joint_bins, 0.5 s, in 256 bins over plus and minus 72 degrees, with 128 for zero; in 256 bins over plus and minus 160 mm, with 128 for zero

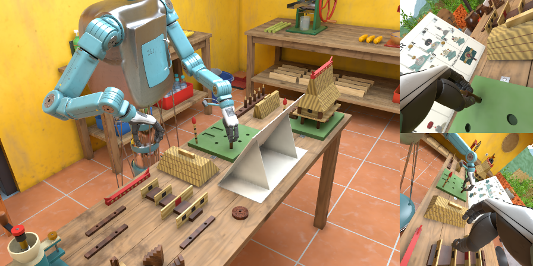R joints -27 36 37 125 77 -85 -49, 269 -382 973, 0 0 -100, 65 76 0, 52, tips 15 13 124, 24 80 126, 6 80 125. L joints 30 0 -46 70 21 -51 -5, 476 -44 829, 3 0 -100, -69 72 -3, 8, tips 16 -36 124, 23 -59 125, 7 -58 125. Torso joints 412. Base. Camera 894 -1337 1641, -35 79 -50, 93 37 -5

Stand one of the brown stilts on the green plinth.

128 128 128 128 128 128 128 138 128 128 128 128 128 128 128 128 128 128 127 128 124 128 132 127 0 128 128 128 128 128 128 128 128 128 128 128 128 128
